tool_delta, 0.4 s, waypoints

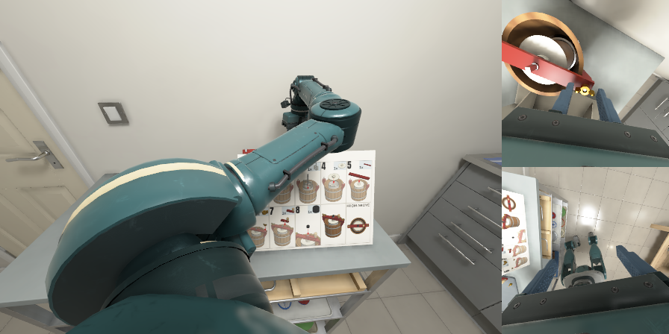R 320 137 -37, 0 100 0, 47 0 -88, 110. L 176 301 608, 0 100 0, 96 0 29, 43. Base. Head 62 35. Camera 512, 0 57 82, 100 0 0

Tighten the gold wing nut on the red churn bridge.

R500500500 L480498499500500500500 B500500500
